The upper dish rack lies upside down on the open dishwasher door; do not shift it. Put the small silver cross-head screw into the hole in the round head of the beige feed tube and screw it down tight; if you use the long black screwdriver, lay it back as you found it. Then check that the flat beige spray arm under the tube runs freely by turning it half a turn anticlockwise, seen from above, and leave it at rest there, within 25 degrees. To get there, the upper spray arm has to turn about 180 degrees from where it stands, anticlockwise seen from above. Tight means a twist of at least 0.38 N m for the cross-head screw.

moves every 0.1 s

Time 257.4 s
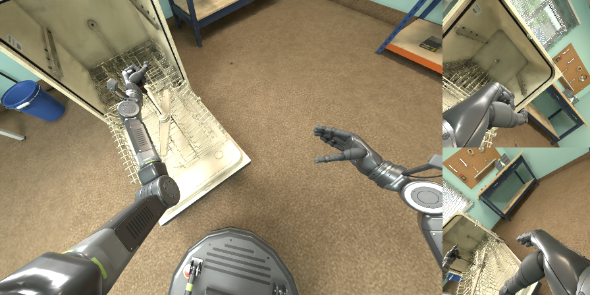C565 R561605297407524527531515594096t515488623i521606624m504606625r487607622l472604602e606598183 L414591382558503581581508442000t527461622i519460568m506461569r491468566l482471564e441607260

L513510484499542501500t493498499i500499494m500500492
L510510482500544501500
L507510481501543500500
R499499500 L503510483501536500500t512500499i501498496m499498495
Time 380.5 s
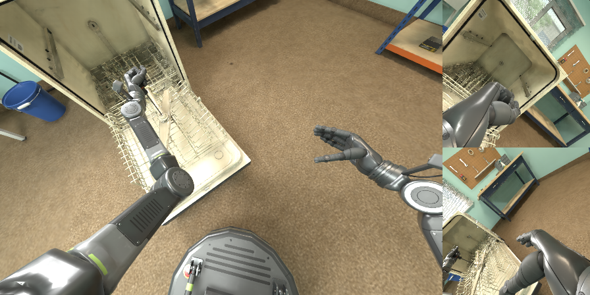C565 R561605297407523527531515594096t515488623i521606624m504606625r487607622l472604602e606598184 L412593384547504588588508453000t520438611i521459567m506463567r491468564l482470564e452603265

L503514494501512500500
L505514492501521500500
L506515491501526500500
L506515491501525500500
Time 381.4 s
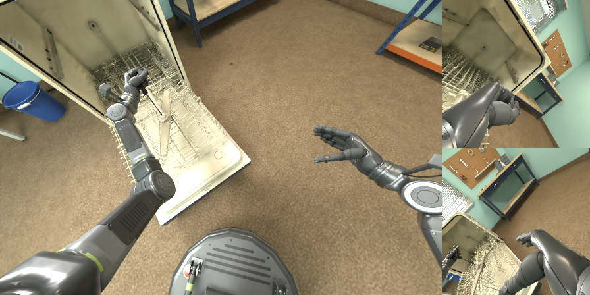C565 R561605297407523527531515594096t515488623i521606624m504606625r487607622l472604602e606598184 L416593380572503569569509428000t520438611i521459567m506462567r491468564l482470564e437605264

L503516492500517500500
L506516488500529500500
L503515489500524500500
L501515493500513500500
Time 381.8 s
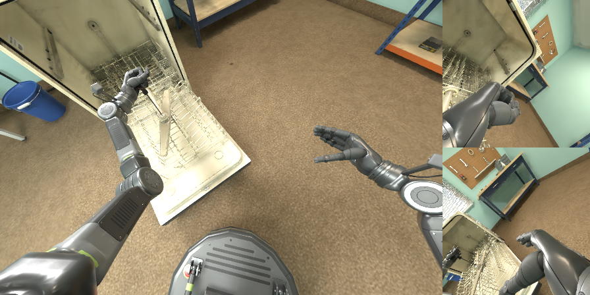C565 R561605297407524527531515594096t515488623i521606624m504606625r487607622l472604602e606598184 L418593377586504551551508414000t521438611i521458568m506462567r491468565l482470564e429602266

Lt504481484i500500495m499497496r499497496
Lt504481485i500500493
Lm499498495r499498496
L501515495500511500500t504482485i499500493m499499493r499499494
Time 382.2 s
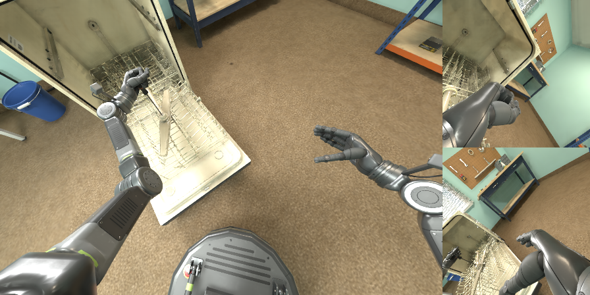C565 R561605297407523527531515594096t515488623i521606624m504606625r487607622l472604602e606598184 L418593377587504550549509413000t521438610i521458568m506461568r491467566l482469565e428602266

L503516491500522500500m499500492r499499493
L502515489500524499500i498499493m499500491
L499515491
hold
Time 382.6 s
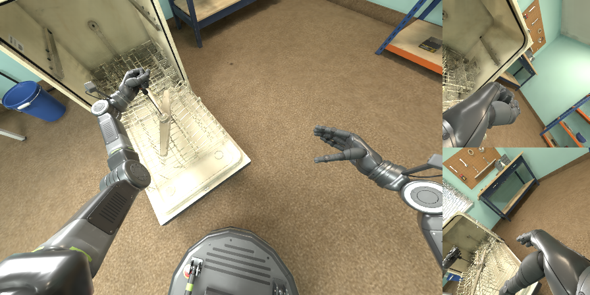C565 R561605297407523527531515594096t515488623i521606624m504606625r487607622l472604602e606598184 L419593374595503532532509406000t521437610i520458568m505462568r491467566l482469565e420597270

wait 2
L499512497
L499508497499503500500
L499504498
L499500498500502500500
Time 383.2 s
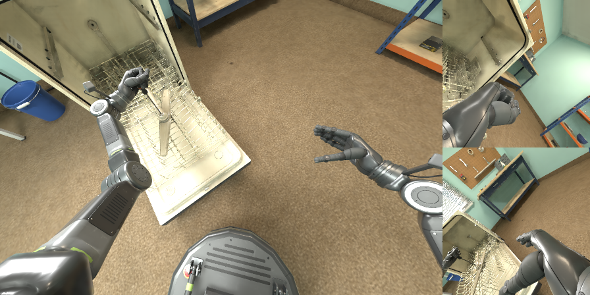C565 R561605297407524527531515594096t515488623i521606624m504606625r487607622l472604602e606598183 L419593373594503533532508406000t521437610i520458567m505463567r491468565l482470564e421597269

L499495499
L499490498
L501481497
L505476494501501502500
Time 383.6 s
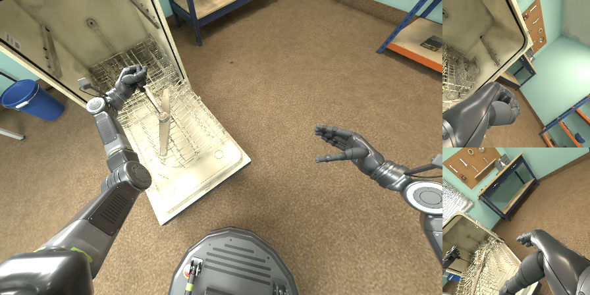C565 R561604296407524527531515594096t515488623i521606624m504606625r487607622l472604602e607597182 L420589372595503532532508405000t521437610i520459567m505463566r491468563l481469563e421597268

L517477483499500506500e512512489
L528481470496499511500e517522477
L536487463495499513500
L537492462494498513500
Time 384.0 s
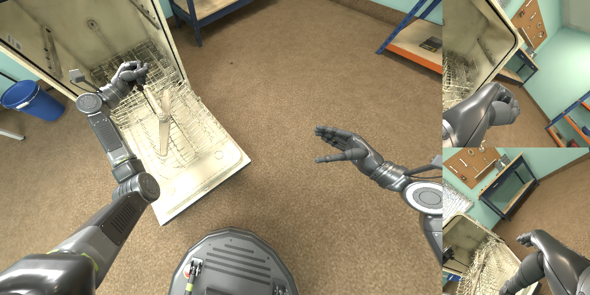C565 R561604297407524527531515594096t515488623i521606624m504606625r487607622l472604602e607598182 L429582363593516533532508406000t521437610i520459567m505463566r491468563l481469563e427605260

L538503462493498514500e502523463
L539511462494498515500e497521461
L539517462494498515500e491517460
L539519462493498515500e494514463
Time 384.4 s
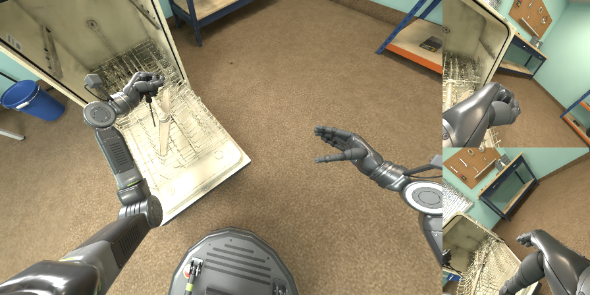C565 R561604297407524527531515594096t515488623i521606624m504606625r487607622l472604602e607598182 L445586348586538534535506406000t521437610i520459567m505463566r491468563l481469563e427613245

L538521462493498515500e490510465
L538522463493498515500e497509470
L536524463493498515500e498507473
L534525464493498515500e499505476
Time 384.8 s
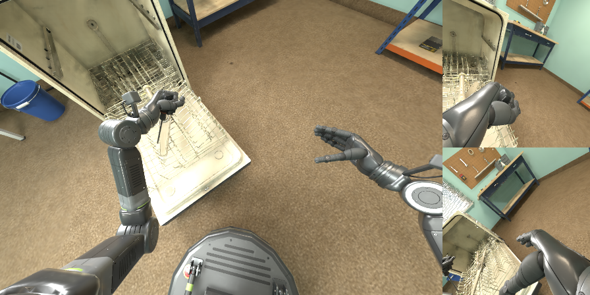C565 R561605297407524527531515594096t515488623i521606624m504606625r487607622l472604602e607598183 L460595333575558533537504407000t521437610i520459567m505463566r491467563l481469563e425617232

L531529468493498514500e495503479
L527534472494498514500e495502482
L522542478494498514500e502503481
L518546483494498513500e502502484
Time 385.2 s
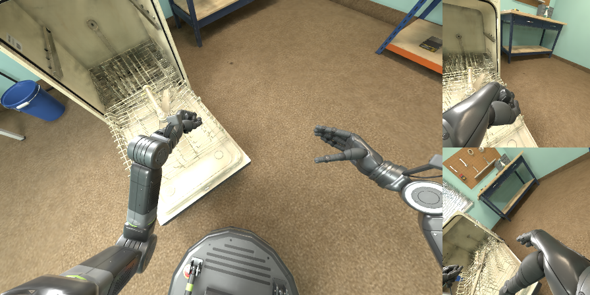C565 R561605297407524527531515594096t515488623i521606624m504606625r487607622l472604602e607598183 L471610321560574529540504408000t521437610i520459567m505463566r491467563l481469563e425619223

L515550485494498512500e498501486
L513554485494498513500e501502486
L512555486494498513500e503501489
L513553487494498512500e502500495
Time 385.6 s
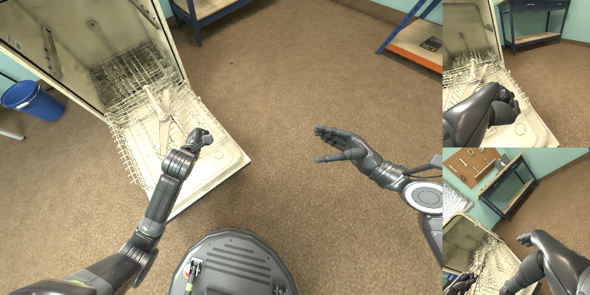C565 R561605297407524527531515594096t515488623i521606624m504606625r487607622l472604602e607598183 L476632315545586524542503409000t521437610i520459567m505463566r491467563l481469563e425619217

L510553489495498512500e504501498
L507554492495498512500e501501505
L504552497496498509500e501500508
L500551502498499505500e503500506
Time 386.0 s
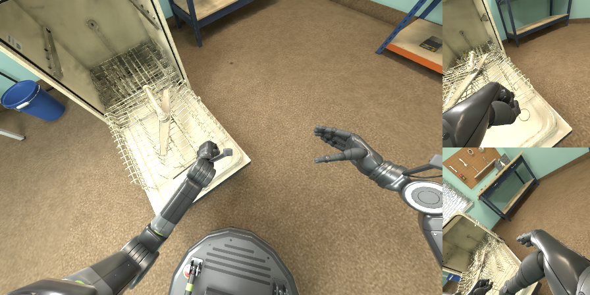C565 R561605297407524527531515594096t515488623i521606624m504606625r487607622l472604602e607598183 L479655312530593519544504410000t521437610i520459567m505464566r491467563l481469563e425619218

L499550505499500503500e506501505
L498550506499500502500e501499513
L497548508499499502500e501498517
L495546507499499502500e506499516
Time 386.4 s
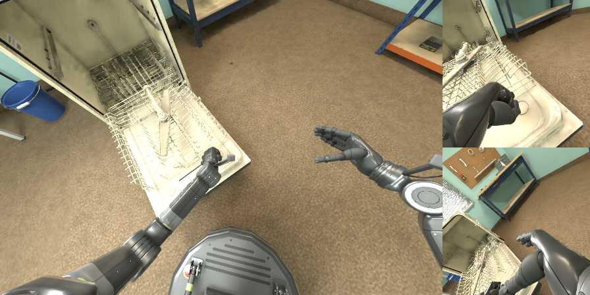C565 R561605297407524527531515594096t515488623i521606624m504606625r487607622l472604602e607598183 L478676314527595518544504410000t521437610i520459567m505464565r491467563l481469563e426619223

L496541506e506499517
L497534505500500501500e504498517
L497525504e505499513
L499516501
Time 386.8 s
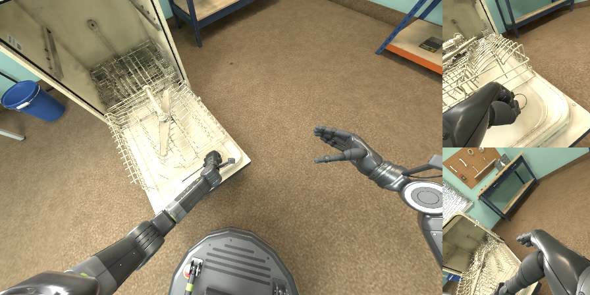C565 R561605297407524527531515594096t515488623i521606624m504606625r487607622l472604602e607598183 L477691317525595517544504410000t521437610i520459567m505464565r491467563l481469563e429619228

L500510500
L499506499
hold
hold
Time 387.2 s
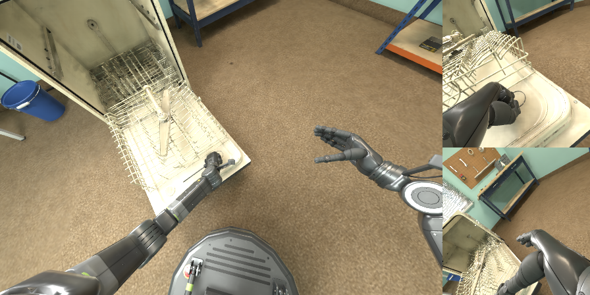C565 R561605297407524527531515594096t515488623i521606624m504606625r487607622l472604602e607598183 L477694317525595517544504410000t521437610i520459567m505464565r491467563l481469563e430619229

L500499500
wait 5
L500499500
hold
hold
L500498500
hold
Lt497510507i500501505m500500508r500499509l501498508
Lt496521510m501499509
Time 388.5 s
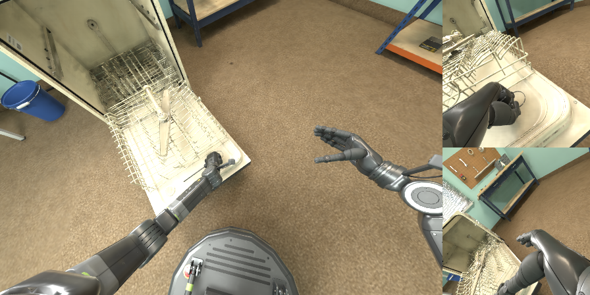C565 R561605297407524527531515594096t515488623i521606624m504606625r487607622l472604602e606598183 L477694317525595517544504410000t520443614i520459570m505464569r491467568l481469567e430619229

Lt496521509i501500506m501499509r500499509l501497509
Lt497520506i501501505m501498508r500500507l500496509
Li500501504m500502504r500502504l500497508
Lt499506502i499503503m499503503r500503503l502500504
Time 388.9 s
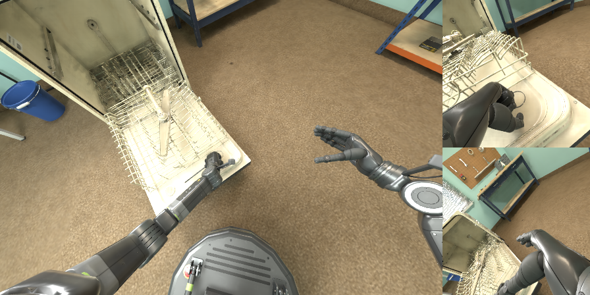C565 R561605297407524527531515594096t515488623i521606624m504606625r487607622l472604602e606598183 L477694317525595517544504410000t516465621i520461577m506464579r491467576l480465578e430619229

Li498504501m499504501r500503502l503503500
Li498505499m500503502r500502503l504504499
Li499503502m500503503r500502504l504504499
Lt500501501i500501505m500502504r500501504l503502501
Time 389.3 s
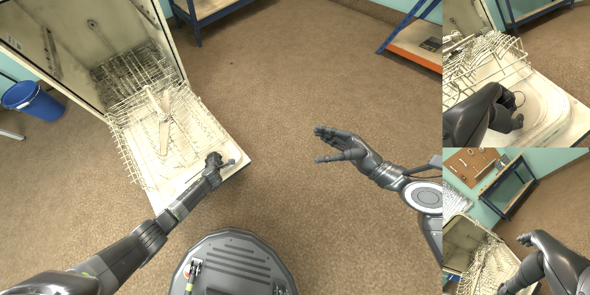C565 R561605297407524527531515594096t515488623i521606624m504606625r487607622l472604602e606598183 L477694317525595517544504410000t516466622i518466579m505468581r491471579l481470580e430619229

Li501500506m500502504r500501505l503501502
Lt499501501i501500506m500501505r500500505l502499504
Lt499501500i500500503l501498505
Lt499501501l501497505
